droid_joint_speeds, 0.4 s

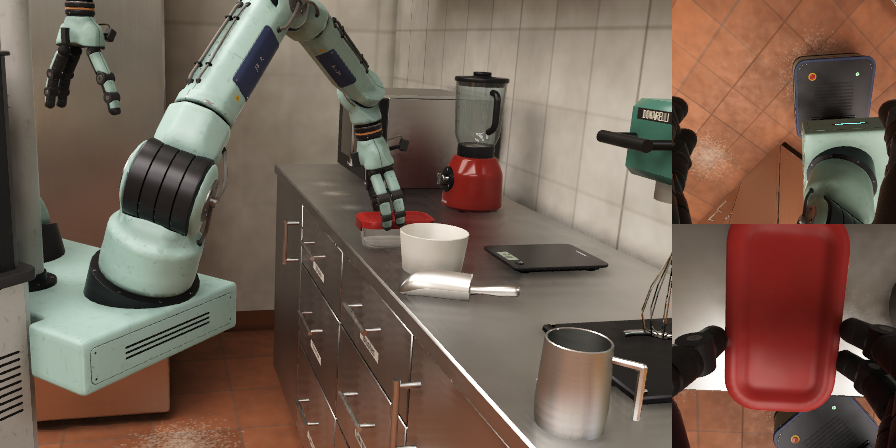R joints -27 46 -34 83 -24 55 129, 712 -249 75, 17 -18 -97, -71 -70 1, 91, tips 0 -58 176, 15 55 178, -15 55 178. L joints -35 -16 -19 119 -55 100 81, 341 295 299, 0 0 -100, 0 -100 0, 152, tips 0 92 177, 15 -91 178, -15 -91 178. Torso joints 521. Camera -732 -995 447, 83 50 -24, 53 -85 4

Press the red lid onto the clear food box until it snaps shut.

[-0.02, -0.03, -0.01, -0.03, -0.02, 0.08, -0.03, 0.52, 0.000, 0.000, 0.000, 0.000, 0.000, 0.000, 0.000, 0.000, 0.000, 0.00, 0.00, 0.00, 0.00, 0.00, 0.00, 0.00, 0.00, 0.000, 0.000, 0.000, 0.000, 0.000, 0.000, 0.000, 0.000, 0.000, 0.001]
